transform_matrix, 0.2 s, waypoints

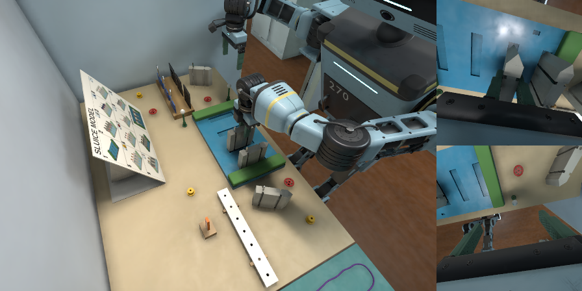R 361 -395 236, 1 0 -100, 0 -100 0, 110. L 446 -125 107, 0 0 -100, 1 100 0, 26. Base. Camera 794 341 757, -28 -54 -79, -90 44 1
right matrix: 1.000 0.001 0.012 0.361 0.001 -1.000 0.002 -0.395 0.012 -0.002 -1.000 0.236; gripper: 0.110
left matrix: -1.000 0.007 -0.001 0.446 0.007 1.000 0.000 -0.125 0.001 0.000 -1.000 0.107; gripper: 0.026
base: 0.000 0.000 0.000

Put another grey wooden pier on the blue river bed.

right matrix: 1.000 -0.001 0.001 0.361 -0.001 -1.000 0.000 -0.395 0.001 0.000 -1.000 0.236
left matrix: -1.000 0.007 0.004 0.445 0.007 1.000 -0.004 -0.126 -0.004 -0.004 -1.000 0.104; gripper: 0.000
base: 0.000 0.001 -0.001
